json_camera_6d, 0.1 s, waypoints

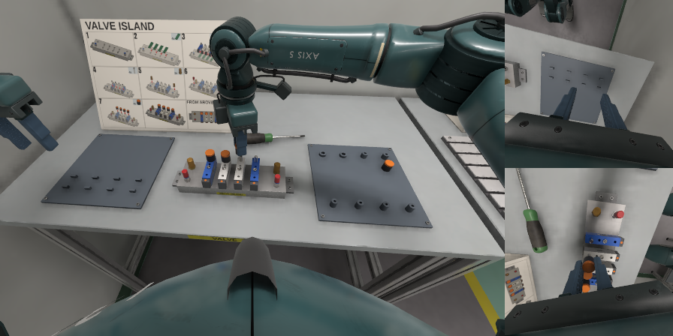R -28 -50 485, 0 67 74, 27 71 -65, 21. L -409 -48 406, 0 66 75, -100 -5 5, 45. Base. Head 0 48. Camera 424, 0 -67 -74
{"right": {"position": [-0.028, -0.050, 0.485], "rotation": [0.963, -0.198, 0.184, 0.271, 0.714, -0.646], "gripper": 0.021}, "left": {"position": [-0.409, -0.048, 0.406], "rotation": [-0.074, 0.747, -0.660, -0.997, -0.055, 0.050], "gripper": 0.045}, "base": [0.000, 0.000, 0.000], "head": [0.000, 0.838]}

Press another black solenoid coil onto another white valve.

{"right": {"position": [-0.027, -0.049, 0.485], "rotation": [0.962, -0.196, 0.192, 0.274, 0.716, -0.642], "gripper": 0.010}, "left": {"position": [-0.410, -0.048, 0.406], "rotation": [-0.074, 0.748, -0.660, -0.997, -0.054, 0.050], "gripper": 0.045}, "base": [0.000, 0.000, 0.000], "head": [-0.006, 0.835]}
